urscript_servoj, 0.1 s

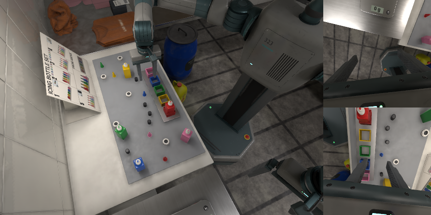R joints 86 72 -79 122 -87 96 -14, 476 -400 181, 0 1 -100, 90 -43 0, 60. L joints 89 46 -64 110 -82 114 -115, 550 262 297, 0 0 -100, 0 -100 0, 128. Torso joints 711. Base. Camera 826 55 876, -35 -35 -87, -73 69 2
servoj([1.4995, 1.2589, -1.3775, 2.1335, -1.5204, 1.6784, -0.2464]) # right
rq_move(135) # right
servoj([1.5517, 0.7999, -1.1100, 1.9131, -1.4261, 1.9935, -2.0000]) # left
rq_move(0) # left
set_torso([0.711])
set_base([0.000, 0.000, 0.0000])

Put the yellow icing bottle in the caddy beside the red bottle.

servoj([1.5162, 1.3807, -1.4158, 2.0179, -1.5393, 1.6598, -0.4409]) # right
servoj([1.5526, 0.7990, -1.1104, 1.9119, -1.4259, 1.9948, -2.0001]) # left
set_base([0.000, 0.000, 0.0003])
